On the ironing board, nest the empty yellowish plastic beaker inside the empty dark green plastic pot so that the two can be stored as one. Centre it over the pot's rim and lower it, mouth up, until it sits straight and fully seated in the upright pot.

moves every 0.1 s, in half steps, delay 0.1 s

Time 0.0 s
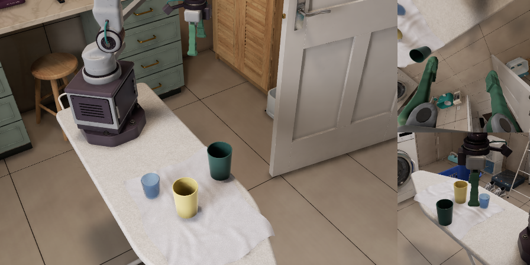C540 R495670555500600501524499597100

hold
R498504488
R497508471
R494516446
R488524422
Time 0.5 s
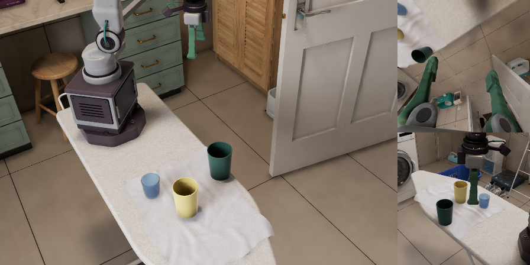C540 R494672550500600501524499597100

R488530407
R487530400
R487530400
R487532400
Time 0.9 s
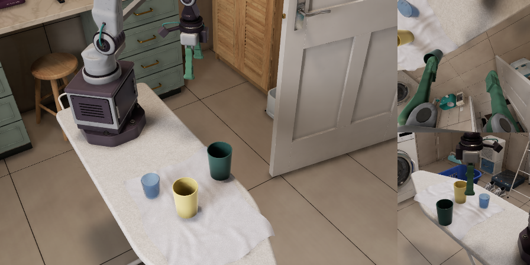C540 R492678530500600502524498597100

R487532398
R487532398
R487534400
R487536398
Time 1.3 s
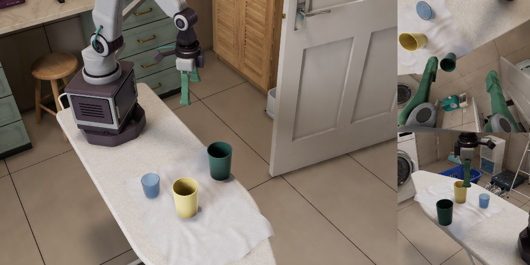C540 R489685509501600502524498597100

R489538399
R489538400
R488540402497500501500
R488544402
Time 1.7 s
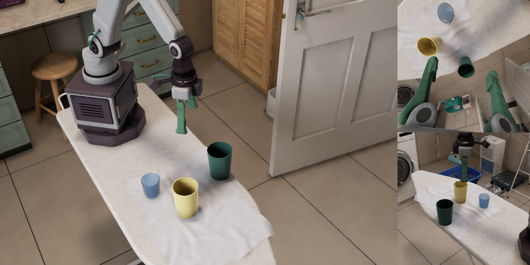C540 R487693487500600501524499597100

R490548403
R491552406
R491558415
R492564423
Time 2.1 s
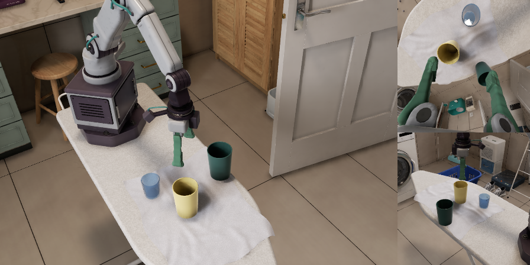C540 R484704467500600501524499597100

R493562443
R498552467
R502532486
hold
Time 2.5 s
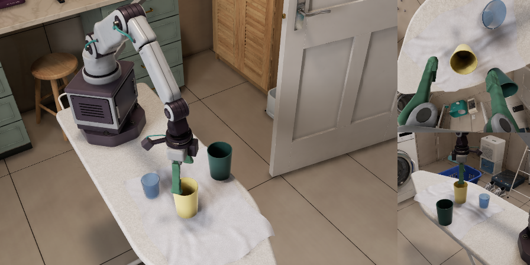C540 R483716457500600501524499597100

R500502500
hold
hold
R504508500
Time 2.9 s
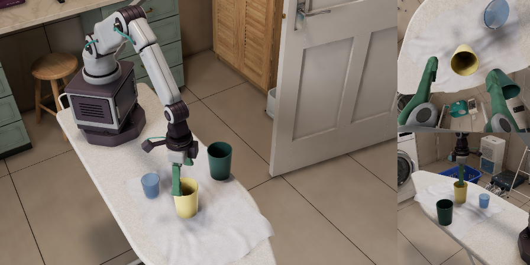C540 R483717456500600500524500597100

R507522499
R508538501
R506550500
R502550501
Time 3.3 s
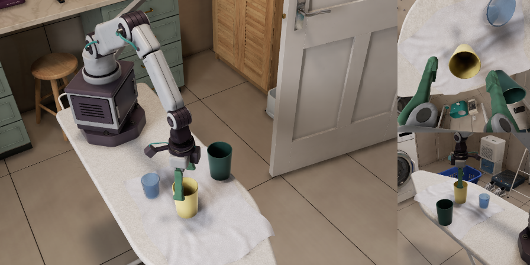C540 R484723457500600500524500597100

R500540500500500500460
R500524500
R501510498
R500504500
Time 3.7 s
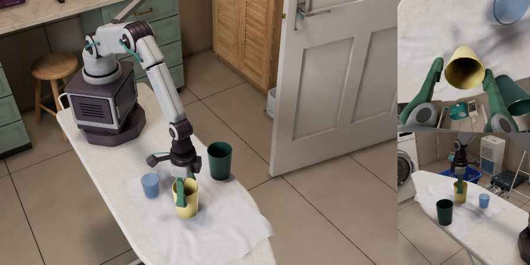C540 R485730456500600500524500597072

hold
hold
R500478500
R500452500
R501424503
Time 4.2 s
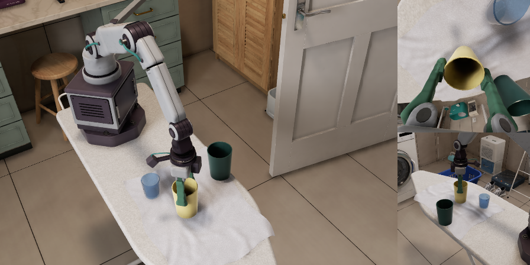C540 R485729456500600500524500597071

R504406506
R512398518
R520404530
R520430532500500500500
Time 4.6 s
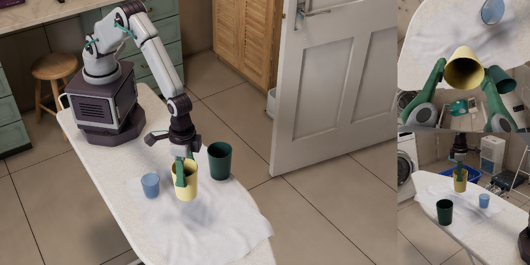C540 R486710458500600500524500597071

R517458526
R509480515
hold
hold
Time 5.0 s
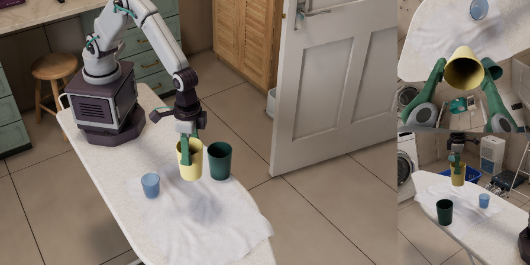C540 R489699464500600500524500597071

R500500500
R503500503
R512498518
R525498538
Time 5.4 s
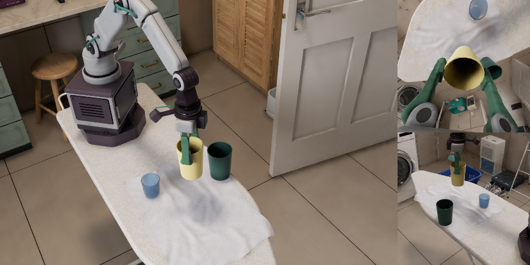C540 R490699464500600500524500597071

R543498565
R555500583
R560502591
R559506589
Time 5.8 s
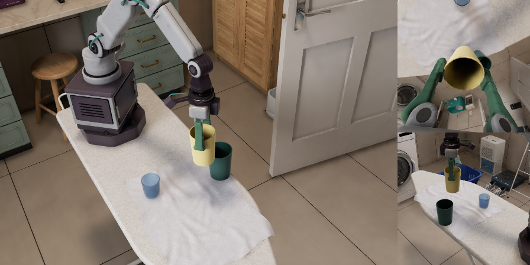C540 R499699479500600500524500597071

R546506568
R531506547
R516502524
hold
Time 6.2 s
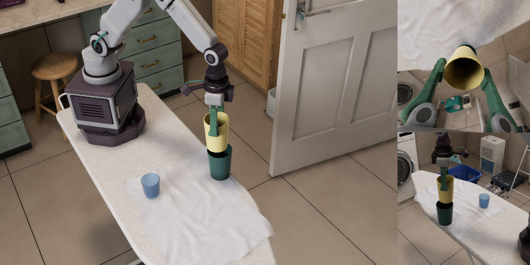C540 R508700493500600500524500597071

hold
hold
hold
R504508500
R506516500
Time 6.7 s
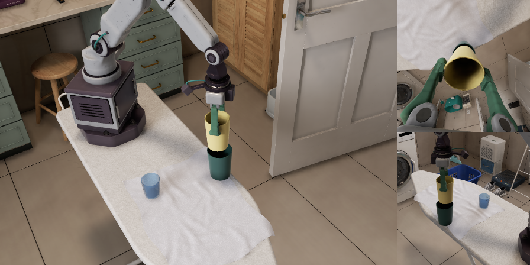C540 R508700493500600500524500597071

R504522500
R502528501
R500536500
R500544500
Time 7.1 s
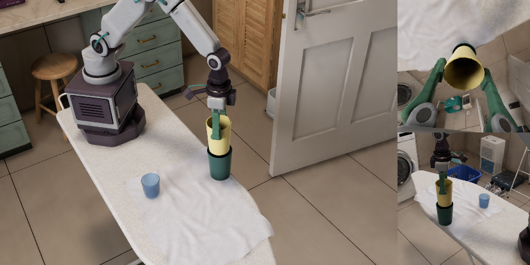C540 R509704493500600500524500597071

R500548500
R500546500
R500538500
R500530500
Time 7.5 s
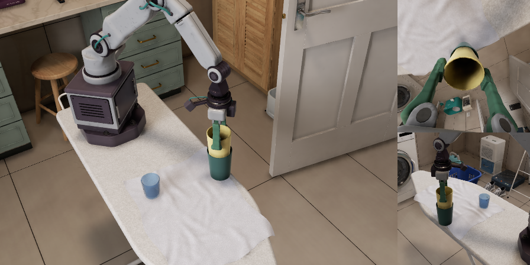C540 R509714493500600500524500597071

R500522500
R500516500
R500510500
hold
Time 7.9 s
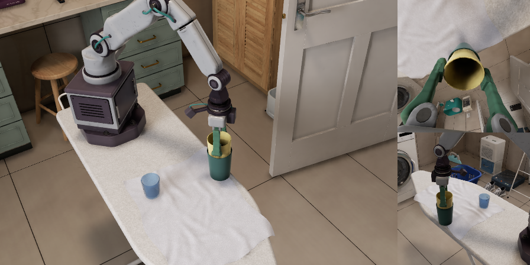C540 R509719493500600500524500597071

hold
hold
R499504502500500500529
R499502502
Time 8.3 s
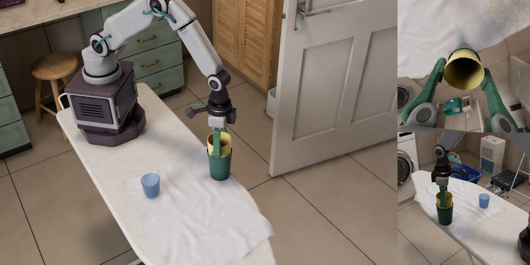C540 R509719493500600500524500597071

hold
R500496500
R500482500
R500468500
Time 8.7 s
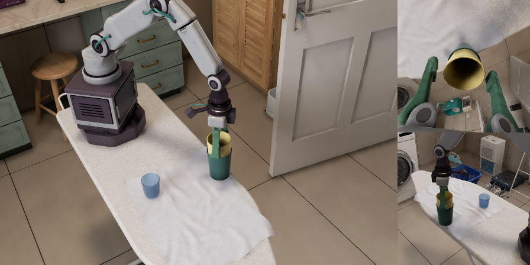C540 R509719493500600500524500597100

R500448500
R500430500
R501422498
R500428500
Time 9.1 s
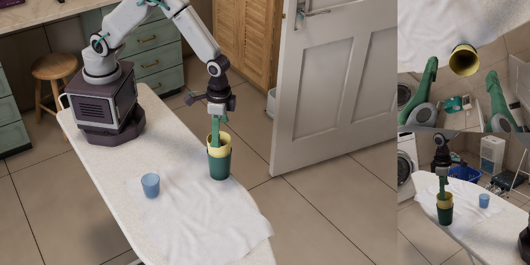C540 R509706493501600500524500597100

R500446500
R500464500
R500482500
hold
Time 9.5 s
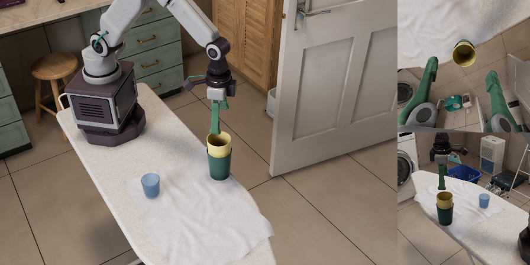C540 R509696493501600500524500597100

R500500500
hold
hold
hold
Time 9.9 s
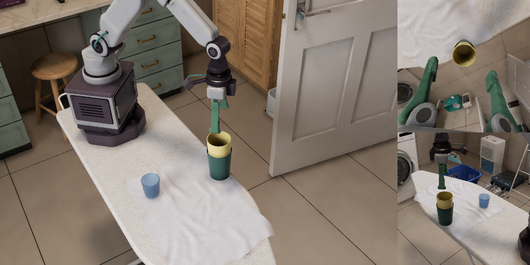C540 R509696493500600500524500597100

hold
hold
hold
hold
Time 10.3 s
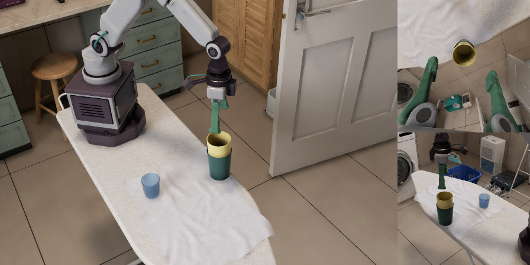C540 R509696493500600500524500597100

done
